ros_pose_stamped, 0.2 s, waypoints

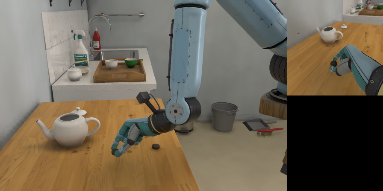R 539 403 59, 29 60 -74, 91 -42 1, 11, tips 16 27 124, 15 64 126, 6 44 65, -10 42 58, -21 41 53. Camera 4 852 455, 65 -69 -32, -73 -69 -1
pose: {position: {x: 0.5387, y: 0.4029, z: 0.0594}, orientation: {x: -0.786, y: -0.504, z: -0.306, w: 0.188}}
gripper: {position: 0.0115}
thumb: {thumb_x: 0.0155, thumb_y: 0.0273, thumb_z: 0.1244}
index: {index_x: 0.0151, index_y: 0.0635, index_z: 0.1258}
middle: {middle_x: 0.0065, middle_y: 0.0441, middle_z: 0.0654}
ring: {ring_x: -0.0098, ring_y: 0.0419, ring_z: 0.0585}
little: {little_x: -0.0214, little_y: 0.0407, little_z: 0.0532}

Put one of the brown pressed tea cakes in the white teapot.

pose: {position: {x: 0.5868, y: 0.4018, z: 0.0995}, orientation: {x: -0.801, y: -0.476, z: -0.316, w: 0.178}}
gripper: {position: 0.0000}
thumb: {thumb_x: 0.0166, thumb_y: 0.0335, thumb_z: 0.1235}
index: {index_x: 0.0155, index_y: 0.0583, index_z: 0.1246}
middle: {middle_x: 0.0065, middle_y: 0.0441, middle_z: 0.0674}
ring: {ring_x: -0.0100, ring_y: 0.0413, ring_z: 0.0600}
little: {little_x: -0.0210, little_y: 0.0406, little_z: 0.0537}
